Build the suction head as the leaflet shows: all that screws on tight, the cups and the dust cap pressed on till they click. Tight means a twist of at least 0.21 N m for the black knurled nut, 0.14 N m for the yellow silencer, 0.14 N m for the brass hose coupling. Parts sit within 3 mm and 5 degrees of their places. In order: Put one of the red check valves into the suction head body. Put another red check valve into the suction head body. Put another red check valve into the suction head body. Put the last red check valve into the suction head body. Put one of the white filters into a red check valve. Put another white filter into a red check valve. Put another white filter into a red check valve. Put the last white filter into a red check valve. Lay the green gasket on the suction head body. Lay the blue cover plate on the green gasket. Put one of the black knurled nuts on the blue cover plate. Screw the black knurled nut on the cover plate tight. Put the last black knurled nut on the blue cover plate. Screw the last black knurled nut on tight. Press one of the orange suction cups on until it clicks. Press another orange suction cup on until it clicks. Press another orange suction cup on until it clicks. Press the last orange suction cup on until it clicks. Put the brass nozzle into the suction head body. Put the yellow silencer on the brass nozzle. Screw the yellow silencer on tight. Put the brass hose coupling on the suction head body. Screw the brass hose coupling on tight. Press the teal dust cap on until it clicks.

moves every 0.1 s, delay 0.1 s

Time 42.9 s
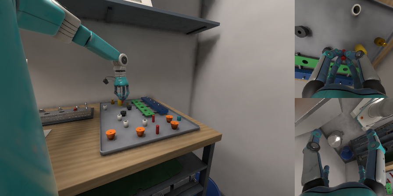C514 R603516257500600500435500576126t500427623i572500623m500572623r428500623e619466186 L464541415500600500401500512007t500510622i510500622m500489622r490500623e434463354 E550515

L499490500
hold
hold
hold
L497489497500503499500
L492479494500506499500
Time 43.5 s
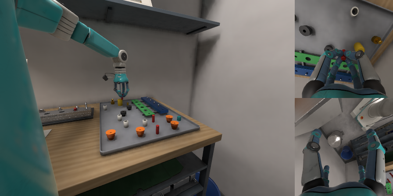C514 R603516257500600500435500576126t500427623i572500623m500572623r428500623e619466186 L464538415500600500401500512007t500510622i510500622m500489622r490500623e433461353 E550515

L479473488500509500500e476484489
L467473482500513500500e465482482
L459480477500514499500
L455489474500514499500
L456494475500514500500
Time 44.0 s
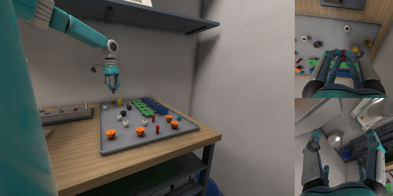C514 R603516257500600500435500576126t500427623i572500623m500572623r428500623e619466187 L452527407501600500405501531007t500510622i510500622m500489622r490500623e417454346 E550515

L460497477500513500500
L470498482500509500500
L481499489500505500500
L491499495499503500500
hold
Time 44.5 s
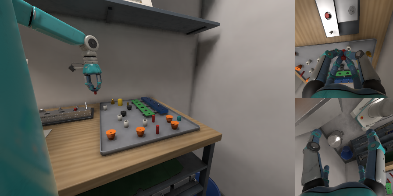C514 R603516257500600500435500576126t500427623i572500623m500572623r428500623e619466187 L434526397502600500413502549007t500510622i510500622m500489622r490500623e401454334 E550515

hold
hold
B499500500
B491500500
B476500499
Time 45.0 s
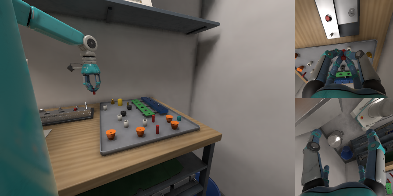C514 R603516257500600500435500576126t500427623i572500623m500572623r428500623e619466186 L433526396502600499413502550007t500510622i510500622m500489622r490500623e401454333 E550515

B463500498
B454500497
B451500496
B455500496
B464500496
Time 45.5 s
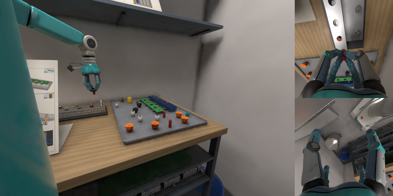C514 R603516257500600500435500576126t500427623i572500623m500572623r428500623e620466187 L433525396502600499413502550007t500510622i510500622m500489622r490500623e401454334 E550515

B478500496
hold
hold
hold
hold
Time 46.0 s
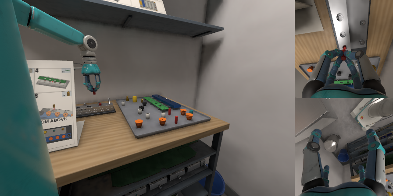C514 R603516257500600500435500576126t500427623i572500623m500572623r428500623e619466186 L433526396502600499413502550007t500510622i510500622m500489622r490500623e401454333 E550515

hold
hold
hold
hold
hold
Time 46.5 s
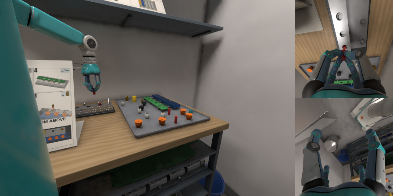C514 R603516257500600500435500576126t500427623i572500623m500572623r428500623e619466186 L433526396502600499413502550007t500510622i510500622m500489622r490500623e401454333 E550515

L493502496500501500500 B500500500
L487506493500503500500
L483514491501505500500
L484520491501507499500
L490519494500506499500
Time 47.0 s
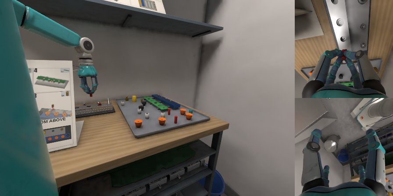C514 R603516257500600500435500576126t500427623i572500623m500572623r428500623e619466187 L428529394502600499415502553007t500510622i510500622m500489622r490500623e398454331 E550515

R500499500 L496513498500504500500
L499506500
hold
L499498499t500490494i486500492m500514492r516500490
hold
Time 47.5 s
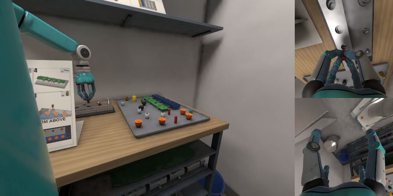C514 R603516257500600500435500576126t500427623i572500623m500572623r428500623e619466187 L426536392502600499419502559007t500510622i510500622m500489622r490500623e398454331 E550515

L500499500
L499503500
L498508500
L499509500
L500508500
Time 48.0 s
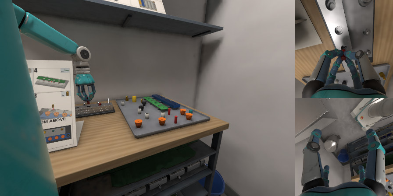C514 R603516257500600500435500576126t500427623i572500623m500572623r428500623e619466187 L425538393502600500419502559007t500509622i510500622m500489622r491500623e399454332 E550515

L499508500
L499508500
L499507499
L500506499
L500503499
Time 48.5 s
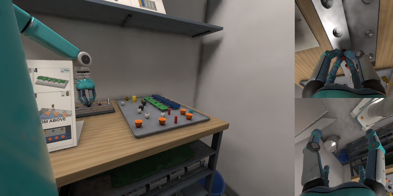C514 R603516257500600500435500576126t500427623i572500623m500572623r428500623e619466186 L425543393502600500419502559007t500509622i510500622m500489622r491500623e401455334 E550515

hold
hold
Lt500495497i493500496m500507496r508500495
L500498500t500500499i499500500m500501500r501500500
Lt500501500i501500500m500499500r499500500
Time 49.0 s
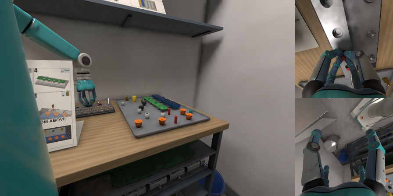C514 R603516257500600500435500576126t500427623i572500623m500572623r428500623e619466187 L425544393502600500419502559007t500510622i511500622m500489622r490500623e401455334 E550515

L499497500t500502500i503500500m500497500r498500500
Lt500503500i504500500m500496500r497500500
Lt500507500i507500500m500493500r492500500
hold
Lt500505500
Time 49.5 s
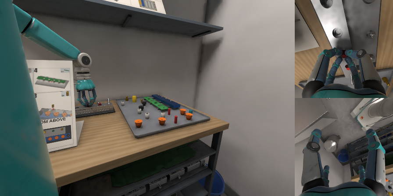C514 R603516257500600500435500576126t500427623i572500623m500572623r428500623e619466187 L425544393502600500419502559016t500514622i515500623m500485623r486500623e401455334 E550515

hold
L500493499
L500484499
L502472499500503500500t500500501
L505462499500508500500
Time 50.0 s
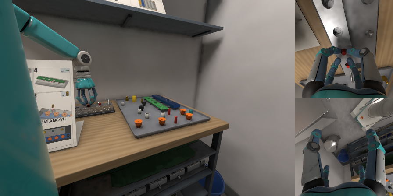C514 R603516257500600500435500576126t500427623i572500623m500572623r428500623e619466186 L425541393502600500419502559025t500519622i519500623m500481623r481500623e400454333 E550515

L512463499500510500500
L520471498500509500500
L532482498500509500500
L543492498500511500500
L549498497500512501500
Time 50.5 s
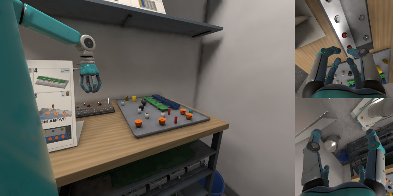C514 R603516257500600500435500576126t500427623i572500623m500572623r428500623e619466187 L435526392502600499430502571025t500519623i519500623m500480623r481500623e399453331 E550515

L552499497501513500500t500502500i502500500m500499500r498500500
L553499497501513500500m500498500
L553498496500513500500
L553498496500513500500e533498520
L552498497500513500500t500502500i502500500m500498500r498500500e535497518
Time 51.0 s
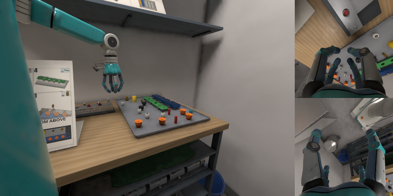C514 R603516257500600500435500576126t500427623i572500623m500572623r428500623e619466187 L463526391501600500449501586028t500521623i521500623m500479623r479500623e412454342 E550515

L552498497500512500500t500503500i503500500m500497500r497500500e537500517
L551499496500512500500r498500500e539500515
L552498496500513500500
L553498496501513500500
L552499496501513500500
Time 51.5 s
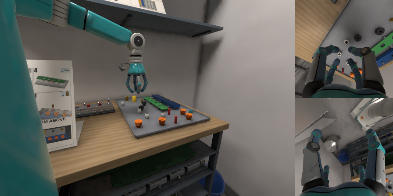C514 R603516257500600500435500576126t500427623i572500623m500572623r428500623e619466186 L493525390501600499471501596034t500524623i524500623m500476623r477500623e433453351 E550515

L551499497500513500500
L551503497500513499500
L550510496500512499500
L542520497500512500500
L531529498501512500500e536519499
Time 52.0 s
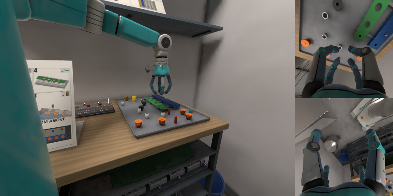C514 R603516257500600500435500576126t500427623i572500623m500572623r428500623e619466186 L521528388500600499496501600035t500524623i524500623m500476623r477500623e459458355 E550515

L518528498501509500500e522515498
L508520499501506500500e513511499
L502510500
L499503499500501499500
L499499499
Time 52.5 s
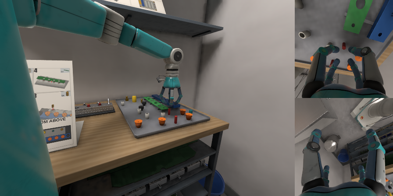C514 R603516257500600500435500576126t500427623i572500623m500572623r428500623e619466186 L531541388499600500510500599035t500524623i524500623m500476623r477500623e471465354 E550515

hold
Lt500497500i499500500m500501500r502500500
L499503500t500495500i496500500m500504500r505500500
L498509501
L498513501t500499500i498500500m500502500r501500500
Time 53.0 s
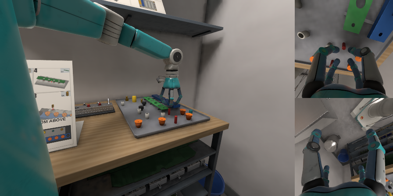C514 R603516257500600500435500576126t500427623i572500623m500572623r428500623e619466187 L531542388500600500511500599031t500522623i523500623m500477623r478500623e470466355 E550515

L498514501t500495498i494500498m500506498r506500498
L499512500t500499500i499500500m500501500r501500500
L499510500t500496498i495500498m500505498r506500498
L499506500t500497501i497500501m500503501r503500501
Lt500496501r503500501
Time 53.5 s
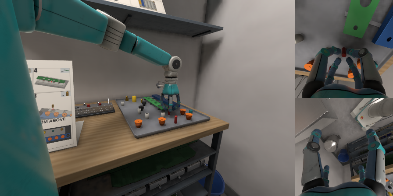C514 R603516257500600500435500576126t500427623i572500623m500572623r428500623e619466186 L531549389500600500511500599022t500517623i518500622m500482622r483500622e471470355 E550515

Lt500497501i498500501m500502501r503500501
Lt500495500i496500500m500504500r505500500
Lt500495500i495500500m500505500r505500500
Li495500500m500505500r504500500
L499495499i495500500m500505500
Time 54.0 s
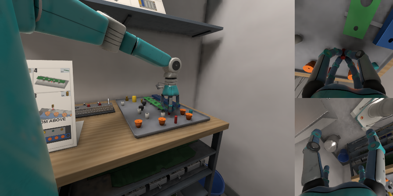C514 R603516257500600500435500576126t500427623i572500623m500572623r428500623e619466186 L531550389500600500511500599011t500511623i513500623m500486623r489500623e471471355 E550515

L499491499t500496497i495500497m500506497r506500496
L500482499t500491495i489500493m500511493r512500493
L500473500t500490494i488500492m500512492r513500492
L499473500t500490494i486500492m500514492r514500492
L499479499t500490494i486500492m500515492r515500491
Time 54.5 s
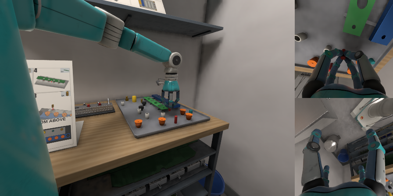C514 R603516257500600500435500576126t500427623i572500623m500572623r428500623e619466186 L531543389500600500511500599007t500509623i511500622m500488623r491500623e470467355 E550515

L499488499t500490494e500492499
L499495500m500515491
hold
hold
hold
